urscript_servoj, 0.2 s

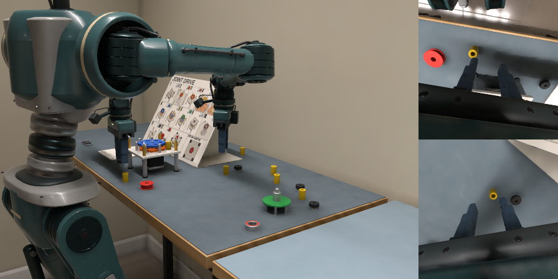R joints 86 25 -102 88 -93 77 -63, 485 -89 93, -1 0 -100, 81 59 0, 39. L joints 63 36 -96 138 60 -92 88, 236 99 69, 0 0 -100, 24 97 0, 36. Torso joints 480. Base. Camera -480 -1050 455, 67 71 -24, 73 -69 0
servoj([1.5055, 0.4320, -1.7767, 1.5283, -1.6148, 1.3360, -1.0915]) # right
rq_move(165) # right
servoj([1.1082, 0.6306, -1.6688, 2.4087, 1.0469, -1.6056, 1.5442]) # left
rq_move(170) # left
set_torso([0.480])
set_base([0.000, 0.000, 0.0000])

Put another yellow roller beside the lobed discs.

servoj([1.4386, 0.4002, -1.8072, 1.4412, -1.6559, 1.2731, -1.1910]) # right
rq_move(172) # right
servoj([1.0755, 0.5271, -1.7160, 2.3449, 0.9921, -1.5978, 1.5847]) # left
set_torso([0.482])
set_base([0.000, 0.000, -0.0002])
